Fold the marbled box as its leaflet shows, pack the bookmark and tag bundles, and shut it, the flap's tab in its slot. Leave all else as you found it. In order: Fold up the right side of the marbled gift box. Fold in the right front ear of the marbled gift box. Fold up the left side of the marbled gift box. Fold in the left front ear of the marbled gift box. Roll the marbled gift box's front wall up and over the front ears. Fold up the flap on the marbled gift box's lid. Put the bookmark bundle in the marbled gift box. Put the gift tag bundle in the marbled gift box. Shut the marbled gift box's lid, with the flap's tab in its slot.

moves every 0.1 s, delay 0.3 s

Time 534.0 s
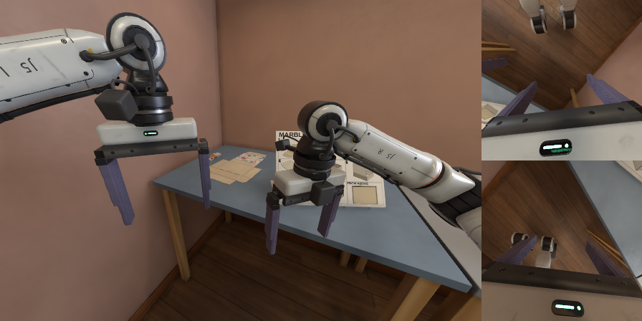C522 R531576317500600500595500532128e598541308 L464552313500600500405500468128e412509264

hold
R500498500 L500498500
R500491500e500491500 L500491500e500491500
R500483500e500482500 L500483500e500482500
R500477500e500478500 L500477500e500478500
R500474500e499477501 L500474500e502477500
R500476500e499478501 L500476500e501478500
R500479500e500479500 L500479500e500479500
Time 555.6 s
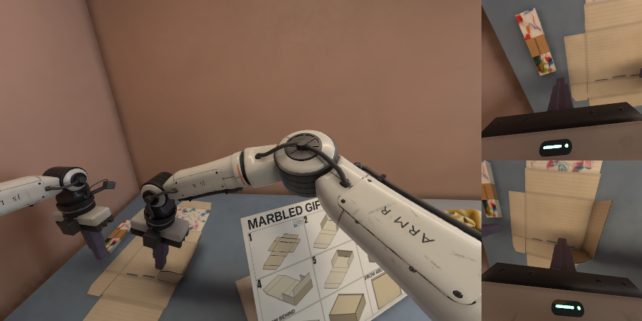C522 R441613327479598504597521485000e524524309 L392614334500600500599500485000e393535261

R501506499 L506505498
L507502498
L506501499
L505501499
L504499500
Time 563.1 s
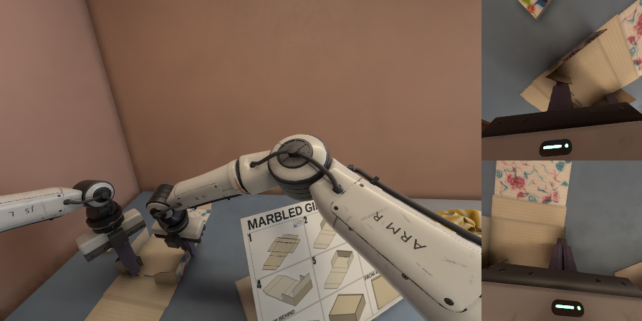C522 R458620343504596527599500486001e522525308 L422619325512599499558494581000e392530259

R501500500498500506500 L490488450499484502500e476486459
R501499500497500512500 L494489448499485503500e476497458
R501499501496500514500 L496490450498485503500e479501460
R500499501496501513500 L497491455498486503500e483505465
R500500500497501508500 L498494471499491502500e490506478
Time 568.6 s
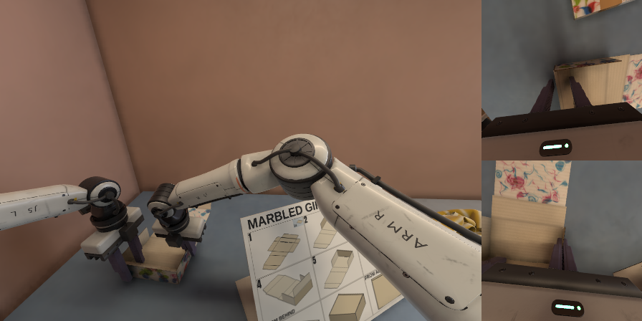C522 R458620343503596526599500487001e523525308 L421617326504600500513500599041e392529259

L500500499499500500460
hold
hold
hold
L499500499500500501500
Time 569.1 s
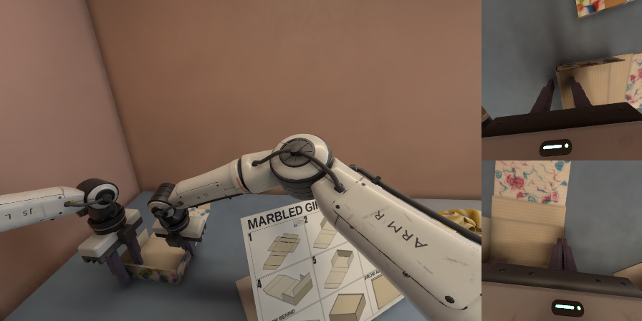C522 R458620343503596526599500487001e523525308 L421617325504600500513500599040e392529258

L499501499
hold
L500500500
hold
L500499500
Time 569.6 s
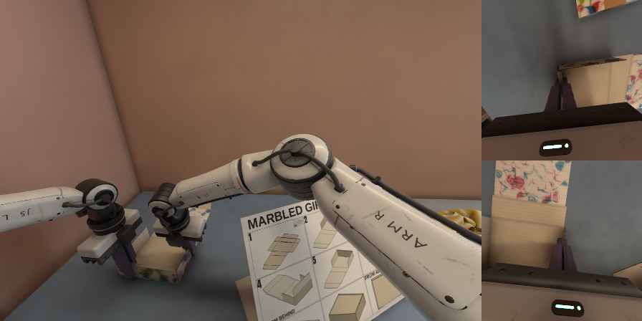C522 R458620343503596526599500487002e523525309 L421617325504600500512499599006e391529257

hold
L500499501
hold
L500499500
hold
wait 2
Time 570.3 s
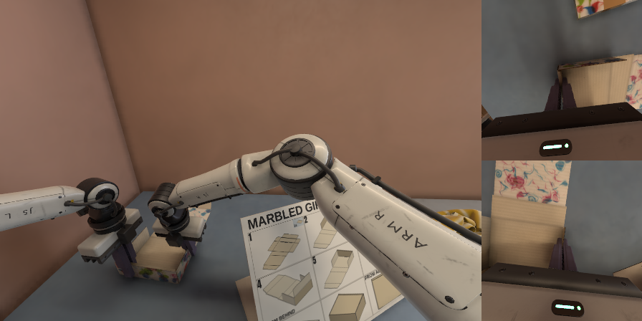C522 R458620343503597526599500487001e523525308 L421617325503600500513500599006e392529258

L500501500500500499505
L500502500
L500503500
L500504500
L500505500
L500507500
L500509500
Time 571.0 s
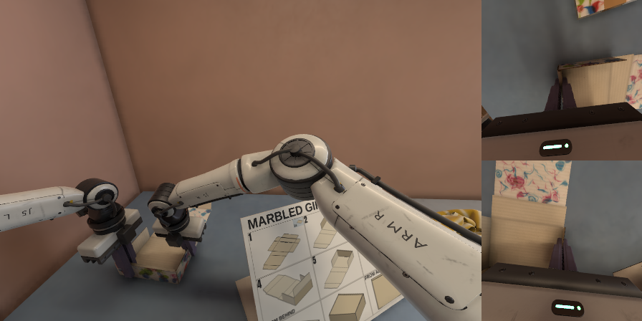C522 R458620343503597526599500487001e523525308 L421617325504600500513500599006e391529258

L500510500500500500530
hold
hold
hold
L500497500
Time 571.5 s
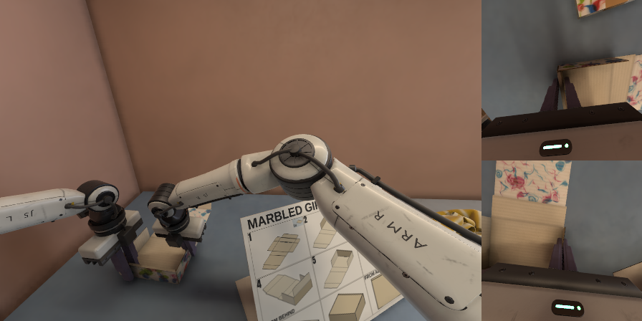C522 R458620343503596526599500487001e523525308 L421619325504600500513500599027e391530258

L500488500
L500480499
L500485499
hold
L500499500
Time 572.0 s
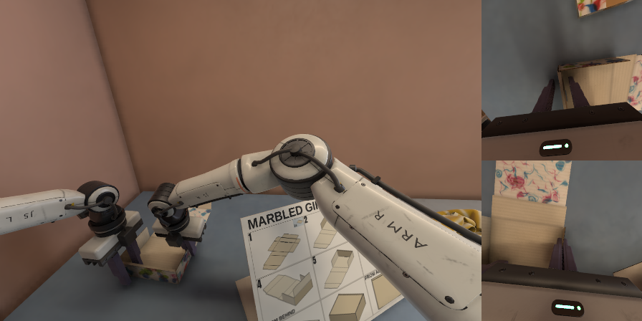C522 R458620343503597526599500486001e523525308 L421618325504600500513499599036e391529258

hold
hold
hold
L501485502e504490501
L501472505
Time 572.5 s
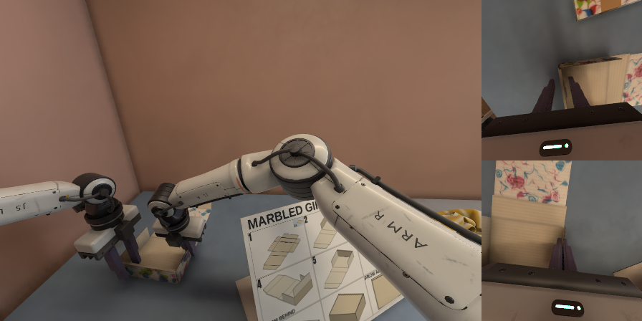C522 R458620343503597526599500486001e523525308 L421614325504600500513499599036e391528257

L502478511
L503495516
L503506513
L501510506
L499508502
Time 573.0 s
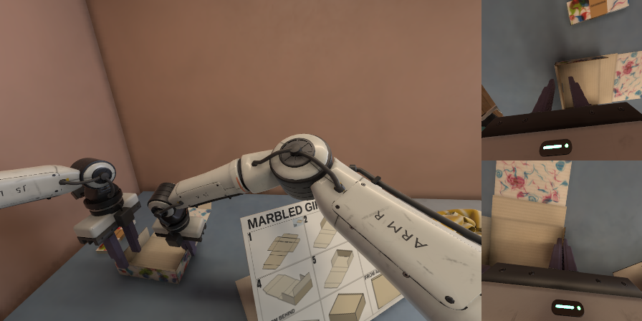C522 R458619343503596526599500486001e523525309 L422605328504600500513499599036e393524258

hold
L499500501
L499495500
L499494501500500500500
hold
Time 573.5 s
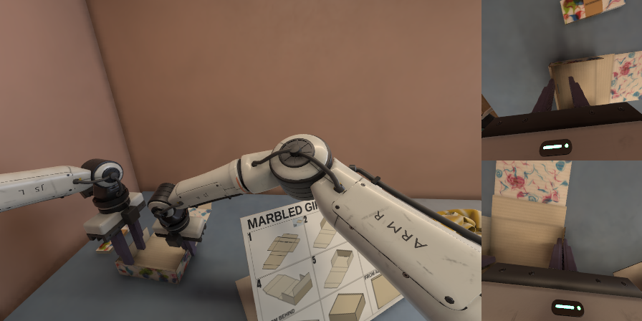C522 R458620343503596526599500486001e523525308 L422607331504600500513500599036e396526261

hold
hold
L500499499
R500501500e497496499 L500497500e499495500
Re496495499 L500493500e500492500
Re497495500 L500490500e500489500
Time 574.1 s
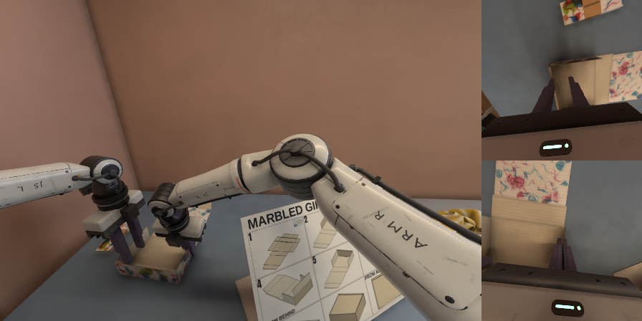C522 R458620343503596526599500486001e523525308 L422606331504600499513500599036e396525261

Re497495500 L500487500e500487500
Re496494500 L500484500e500484500
Re496494500 L500482500e500482500
Re496493500 L500481500e500481500
Re496494500 L500481500e500481500
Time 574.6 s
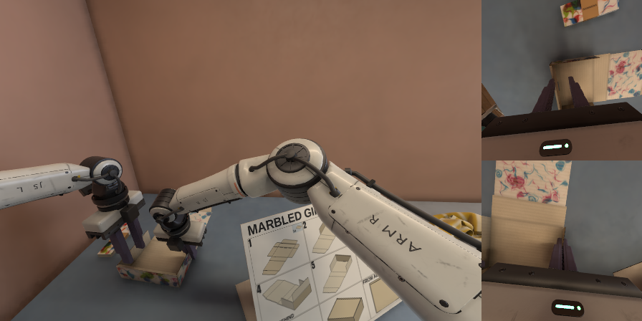C522 R458624343503597526599500486001e522527308 L422606331504600500513500599036e396525261

Re496494500 L500481500e500482500
Re496494500 L500482500e500482500
Re496494499 L500484500e500483500
R500500500e497495499 L500487500e500485500
Re498496500 L500490500e500488500
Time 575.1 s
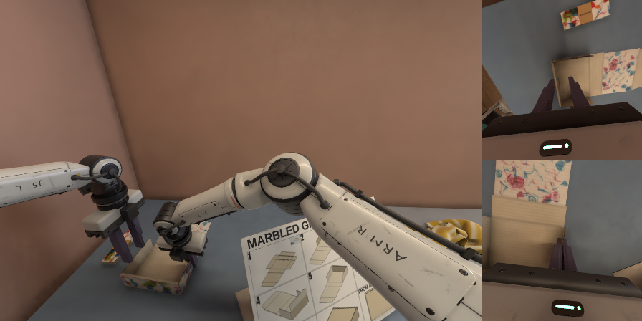C522 R458634343503597526599500486001e520533308 L422605331504600500513500599036e396524261

Re498497500 L500493500e500492500
L500496500
hold
hold
hold
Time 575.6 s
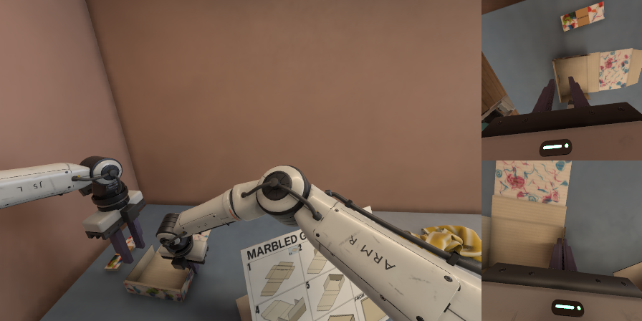C522 R458642343503597526599500486001e518538308 L422606331504600499513500599036e396525261

R505495491502497500500e509493505 L499507510502495501464
R510491481503493499500e520488509 L497514519505490501500
R513491473504489500500e523486510 L498517521505489501500
R516495467503488500500e518482506 L498517520505488502500
R517496464503487500500e512479502 L498518521506488502500
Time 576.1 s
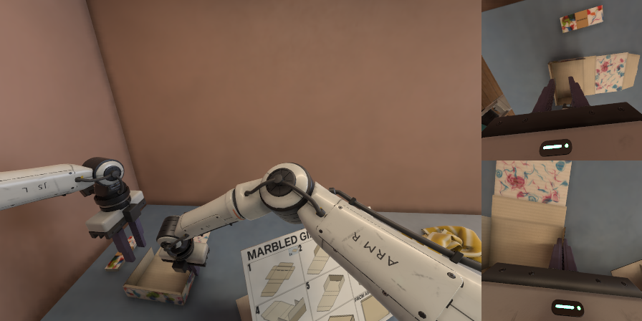C522 R460641340503596528599500490001e520538309 L422608334503600502508498600036e397525262

R518496463503486500500 L497517522506488502500
R518498461501486500500 L497518521506488502500
R519500460500486499500 L498520519506489502500
R517503461499487499500 L499521516506489501500
R514504464499488499500 L500521514506488501500
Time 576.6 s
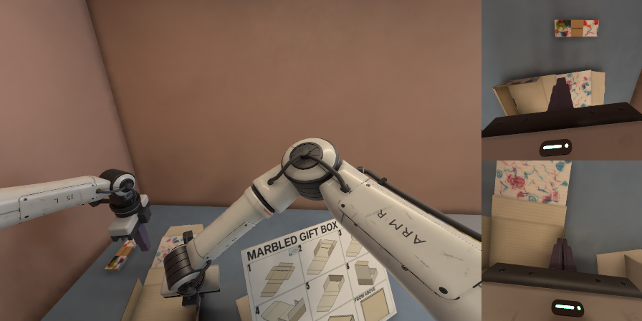C522 R469638321494594534599501515001e529528312 L420618346498599512485488598000e402531267

R512505470499490499500 L499521513506489502500
R509505477500492500500 L498520511505490502500
R505503486500495500500 L498513507503493501500
R502502494 L499505503
hold
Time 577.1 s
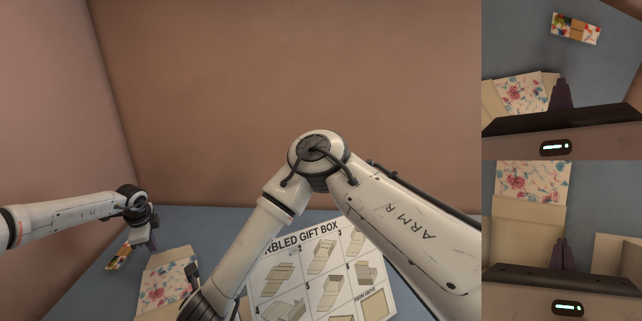C522 R478640302487594531593500537001e531524312 L419630354492597521465478591000e407538271

L500500500501500500500
hold
hold
hold
L501518498
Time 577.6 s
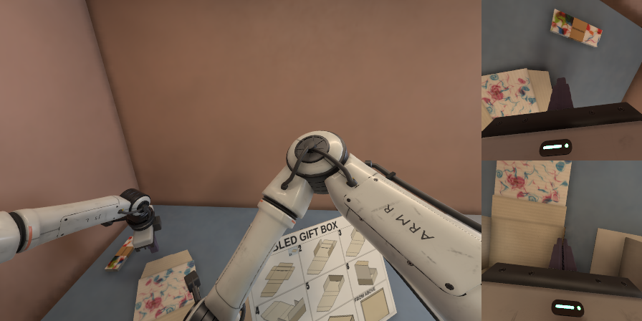C522 R479640300487594531592500540001e531525312 L419632355490597523461475589000e409540272

L502533495
L504527491
R500501501500500500500 L504509489500500500500
R500503501497500499500 L503501490
R500505502493500497500 L504499492
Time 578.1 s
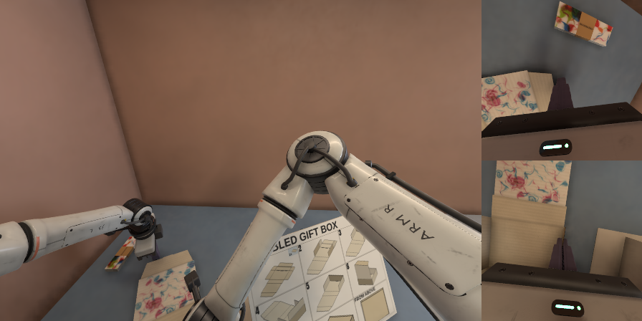C522 R479641300487594530592500540001e531525312 L420641353490597522461475589000e409544272

R499502505490500495500 L505495492499500499500
R498496505487501494500 L506490490
R498494504486501494500 L509490486
R498494502486501494500e508507504 L511491482
R499495500485501494500e506511504 L510491481498501499500
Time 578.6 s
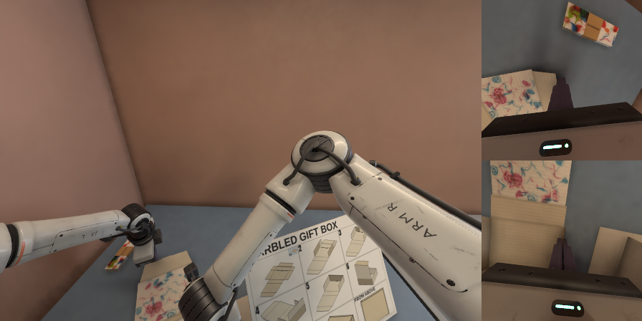C522 R479641299493598517591499541001e533525313 L421640350490597523461474588000e406541270

R500495498485501494500 L509493480497501499500
R501496496485501494500 L510496478497500499500
R501496496484501494500 L511498475497500499500
R501496496484501494500 L511499475498500499500
R501496496484501493500 L509502476e489499492
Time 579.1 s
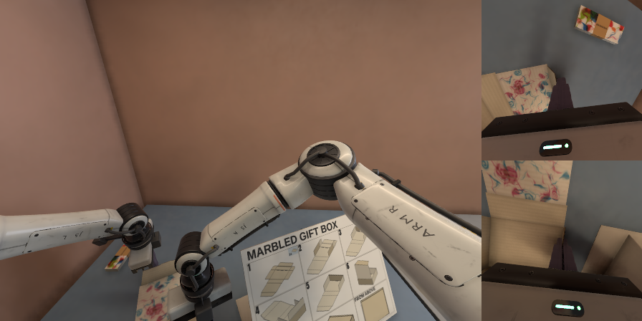C522 R479638299506599488591499540001e538529315 L425635340491597521461477589000e402534267

R501496497483500493500 L509506478e490505494
R500497499484500494500 L508511480e492510496
R500499500491501496500 L507514486e493515497
R500500500498501499500 L504513491
R501501498506501502500 L501502498
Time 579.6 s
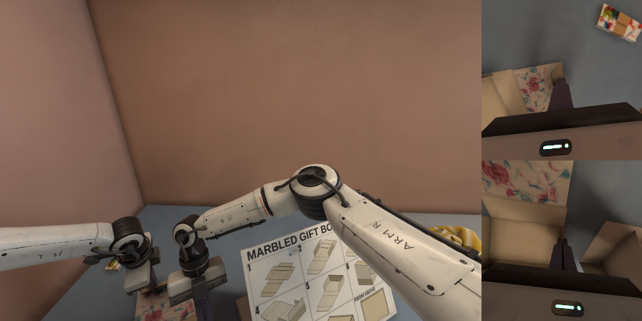C522 R480635297518590459591500541001e535541316 L431636328491598520461478589000e397532263

R501503498513500505500 L497491506
R499503501516500507500 L491486516
R496502505515500507500 L486487525
R493503510515500506500 L481491535
R490504513515499506500e495481496 L476495541500499500500
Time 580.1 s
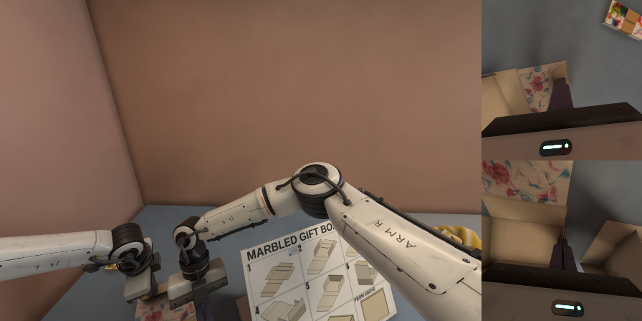C522 R480636296515593467592500540001e536540316 L431637326492598519461479590000e395535262

R486504519515498507500 L475492539504498501500
R483505525515499507500 L476487534507499503500
R482505528515499507500 L482481530504499502500
R482505526516498507500 L491478526499498500500
R487507520516499507500e491496496 L498479519497499499500
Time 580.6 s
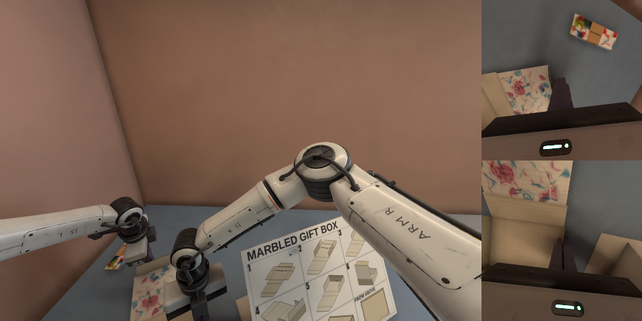C522 R474639304502600496591500542001e536530315 L419632345491597522459476588000e399538266

R491507513514499507500e494502498 L502483512497500499500
R495504507508500504500e498504500 L501490506498499499500
R498502503503500502500e499501500 L500496502
R499501501e500500500
hold
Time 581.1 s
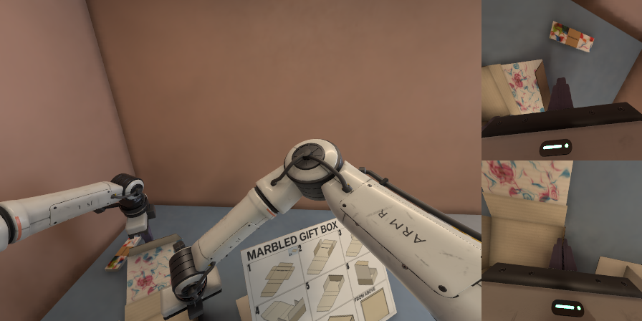C522 R467642315489597522590500543001e531528313 L416621356491598519458479588000e407539271

hold
L500500501
R500500500501500500500
hold
hold
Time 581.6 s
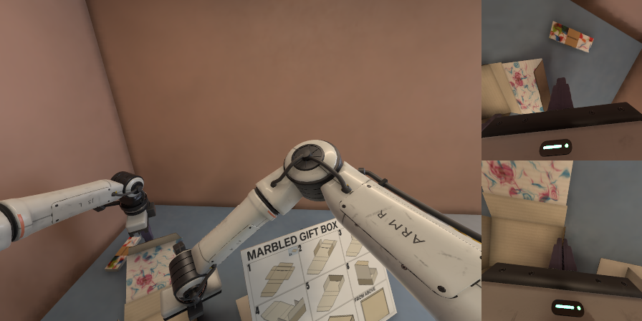C522 R467642315488597523590500543001e530528313 L416621356491598519457479588000e408539271

R500501500500500500533 L495500500500508502500
R500498500 L490500500500516504500
R500482501 L488501500501518505500
R499464503 L488501500501518505500
R497454509 L489500500500518505500
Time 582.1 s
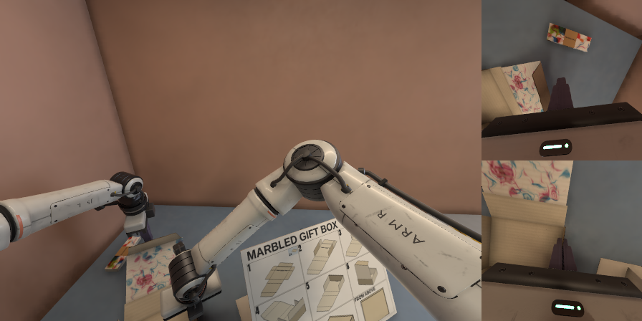C522 R467642315489597523590500543001e530528313 L415621356491598519465479591000e408539271

R497453515499502499500 L489500500500518505500
R505458524497513501500 L489501500500518505500
R515466530496525505500 L489501500501518504500
R525480535495532506500e529491503 L489501501501518504500
R532492538495535506500 L489501501500518505500
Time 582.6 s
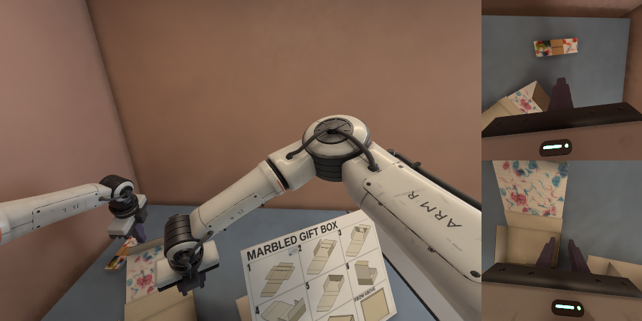C522 R466621320489597523592501540034e536518312 L408622356489597524501476597000e403539268

R535498539496537507500 L489502501500518505500
R536499540496538507500 L489502500501517505540
R535498540496539506500 L490502499501517504540
R535498540496539506500 L489502499500518504540
R536499539496540506500e524512503 L490503499500518505540
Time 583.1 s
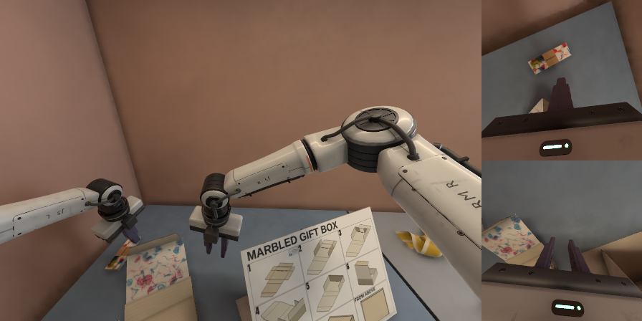C522 R481613341491597520596514476034e552515314 L402622356489595528536477590000e399539265

R538501537496541506540 L491503499501518505540
R541503531497541506540 L491503499501518505529
R544505525498541506540e528512499 L490504498500518504500
R547508519498542506540 L491504498500518504500
R550511515497542506540e531513496 L490504498500517505500
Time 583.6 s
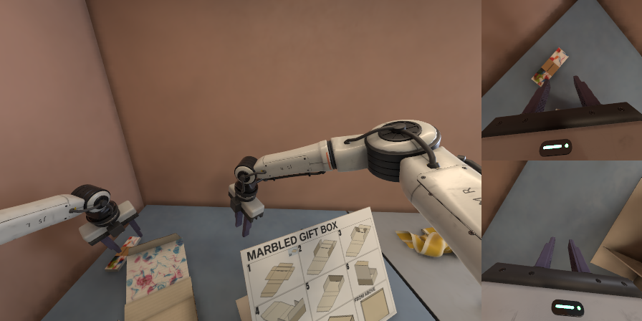C522 R501613362494598517549518415036e565520316 L397624355491594532567481572070e394541262

R550512512497542505500e531514494 L491504498501518505500
R550513510497542505500 L491505497501518505500
R550512510498541505500e527514493 L491505497500518504500
R551511511498540504500e525514492 L492505497500518504500
R550512511498539504500 L491505497501517505500
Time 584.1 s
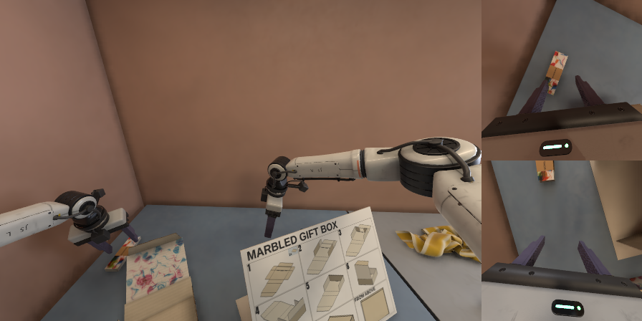C522 R528618372497599515470513406097e582527314 L391626354495593535589488545070e390543258

R548512510498539504500 L491506497501517505500
R548512510498538503500 L491505497500517504500
R549512510499536503500 L492505498500516504500
R549511511499533503500 L496504499500511503500
R545509512499529502500 L498501499
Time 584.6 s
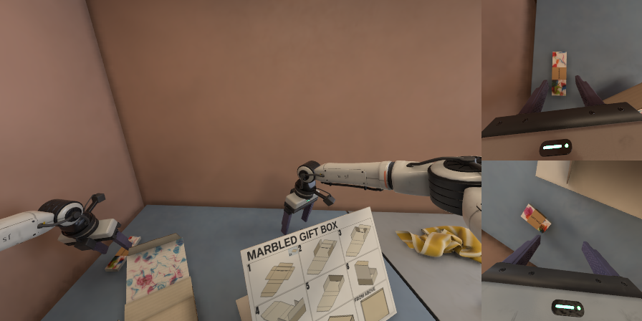C522 R556625378499599512412504453108e595534310 L386629352499593537599497512070e387546255

R528506508499518501500
R510503503500507500500
hold
hold
hold
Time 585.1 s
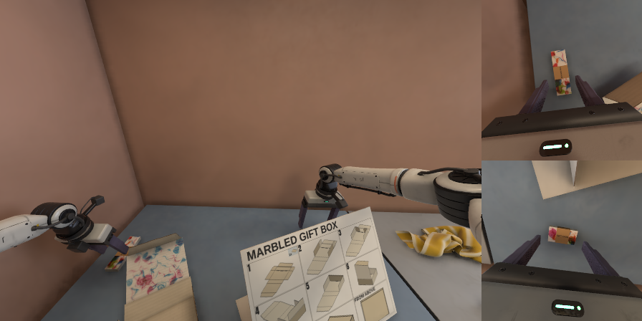C522 R577630384500600510400500502108e599539308 L385630352500593537600500499070e386548254

R499520500500501500500 L501518500
R498538500 L501535499500499500500
R498534500 L501532499
R498517500e495505503 L500516500
R499505499 L500505500
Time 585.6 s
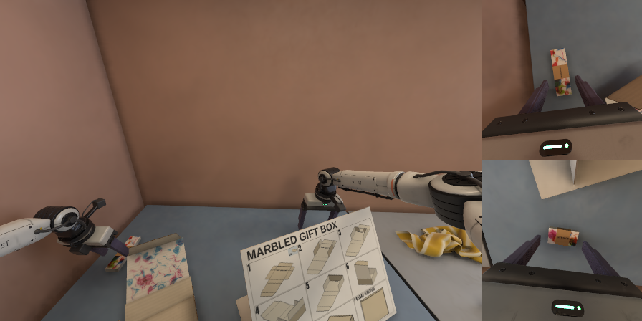C522 R577636384500599510400500503108e598540309 L385636352500593537600500500070e387549255

R499501500 L501502500
hold
R500500500500500500465 L500500500500500500463
hold
hold
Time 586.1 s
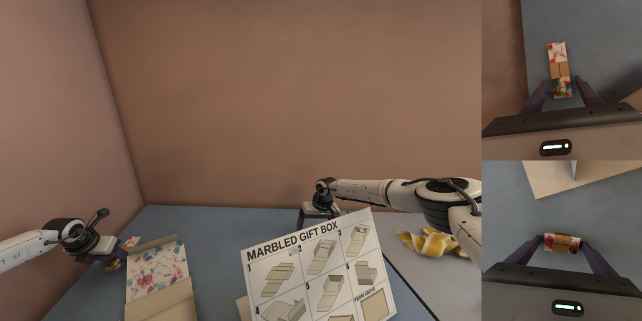C522 R576643384500599510400500503108e595544310 L385642351500593537600500500070e389554256

hold
hold
hold
R500499500 L501497499500501500500
R500491500 L505480497499505500500
R500480500 L510460496498509500500e492476494
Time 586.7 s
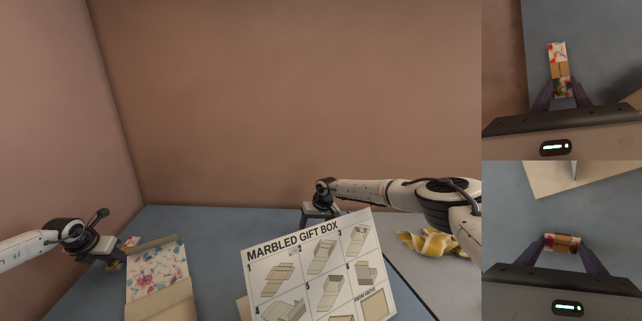C522 R576643383500599510400500503084e595544310 L385642351500593537600500500044e389554256

R500470499 L512451494498512500500e492471495
R500468499 L514451494498513500500
R500478500 L514452494498513500500
R499491501 L516453493498513500500
L518456490498513500500
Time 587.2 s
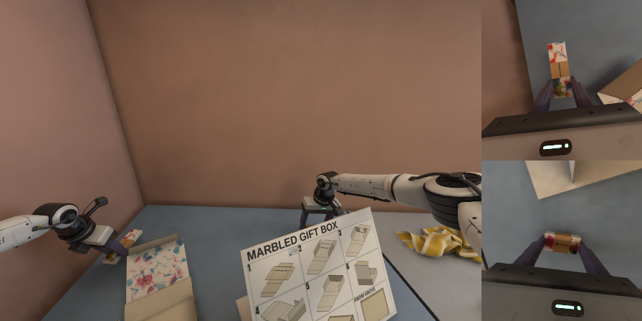C522 R576635383500599511400500503084e597540309 L389628350504594535599500488044e386545254

R500500500 L521460486499514500500
L527471478499515500500
L532483470499514500500
L534494466499514500500
L534502465499515499500
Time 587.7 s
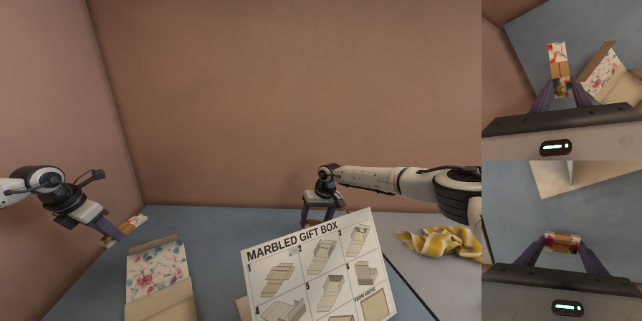C522 R576629384500599510400500503084e598538308 L398603345512594531593500463044e383534249

L533507465499515499500
L533512465500514499500e492501486
L532518466500514499500
L530522466500514498500
L527526467500514498500
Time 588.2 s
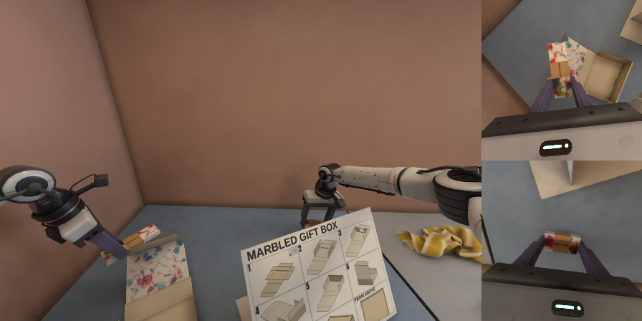C522 R576629384500599510400500503084e598538308 L416600327519595526579501439044e377532240

L526527468501514498500
L527528468501513498500
L528529468501512498500
L526528469501512498500e499509498
L523526472500510498500e499509499
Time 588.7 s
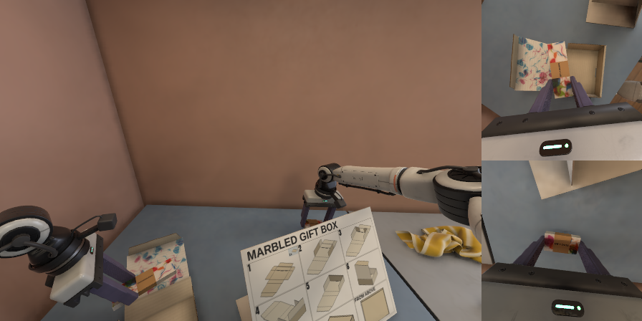C522 R576629384500599510400500503084e598538308 L433612309527594521560500420044e373536233

L514516483500506498500
L505506493
R500499500 L501501499500501500500
L500500500
hold
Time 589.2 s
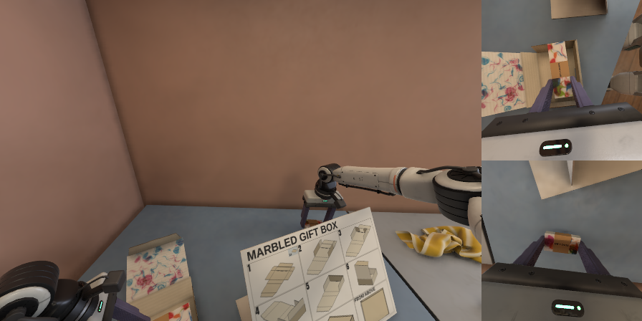C522 R576629384500599510400500503084e598538308 L445626294534593516544500410044e372542231

hold
hold
L499522500
L498542500
L498539500
L498523500500500500514
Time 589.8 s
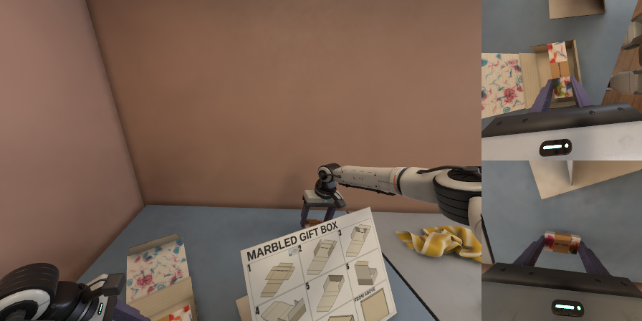C522 R576629384500599510400500503084e598538308 L445626294534593516543500410044e372543231

L499511499500500500510
hold
hold
hold
hold
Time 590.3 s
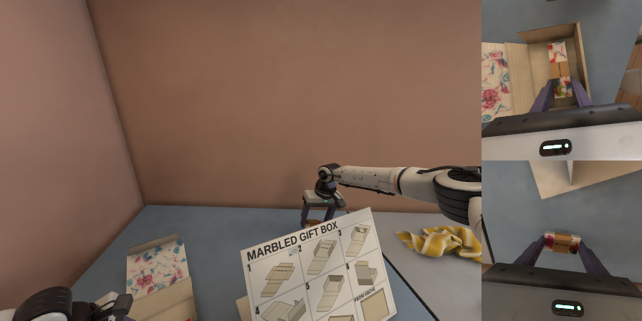C522 R576629384500599510400500503084e598538308 L445642294534593516543500410044e373550234

R497499499500498500500 L500497500
R480495495499488498500 L499482499e498489497
R461491491498478497500 L498465500e495481492
R453489490498472497500 L495458506e496482494
R453489490498470497500 L493459514499498500460e500483499
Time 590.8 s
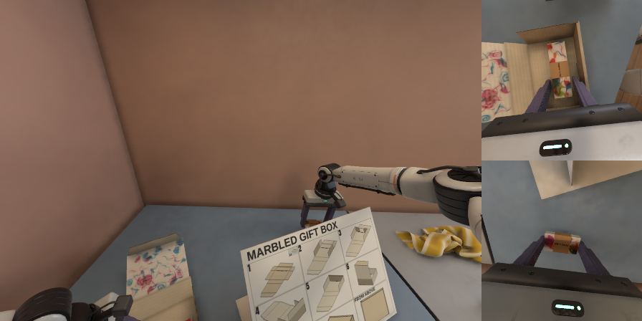C522 R575629383500599510400500502084e598538308 L445642293534593516543500410054e373550234

R453489489498469498500 L491467521495486500460e504485508
R452488489497468498500 L490476525491474499460e507487514
R451489488497467498500 L489480526489467499500e509487517
R451489488497467498500 L488480525489464499460e508487514
R452488489498466498500 L488480525490462499473e509486514
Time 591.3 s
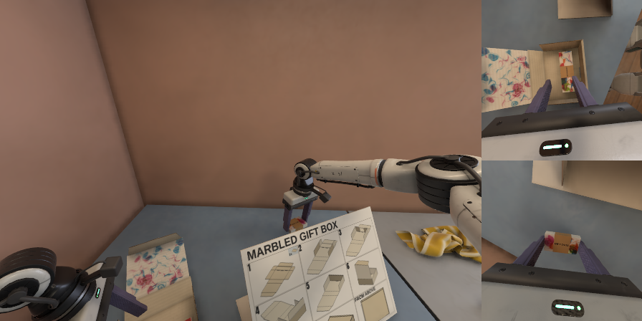C522 R551623378502600507413505452084e590534312 L441622299532593516551497414054e373540232

R452487490498465499500 L487481525490461499500e511486516
R451489490497465499500 L488481525490460499500
R452491489497464499500 L488482526491458499500
R453493484498464499500 L488485528492457498500
R455494479498464499500 L487487530493457498500
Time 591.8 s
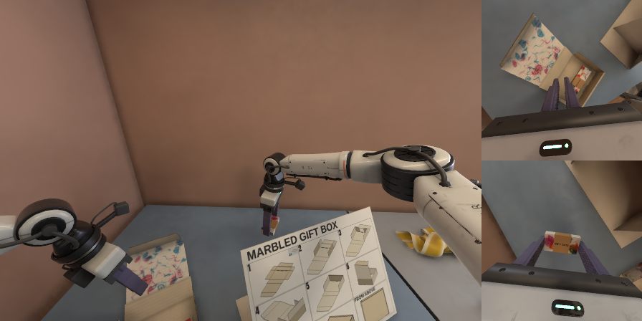C522 R524617371502600504461505408084e575531317 L435610313524596516593482469014e378533241

R457497474497464499500 L486490531493457498500
R460500471497464500500e475499500 L486493532494457498500e520490521
R462501468497464501500 L486495532495457499500
R463501466497464501500 L486496532496457499500
R463502465497464500500 L486500531497457499500
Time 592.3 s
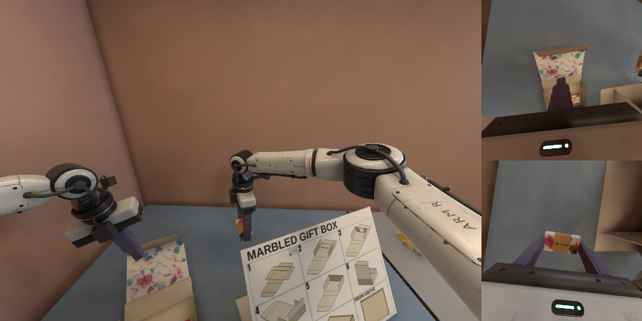C522 R499613360503600501529500404084e558531319 L428602329515598516584479550000e386527251

R462503464497465500500 L487503530498458499500
R462502463497466501500 L489511527499460499500
R463502463496466502500 L492520523500462500500
R463504464496467502500 L495527516500463500500
R464507465497468502500 L498532508501467500500
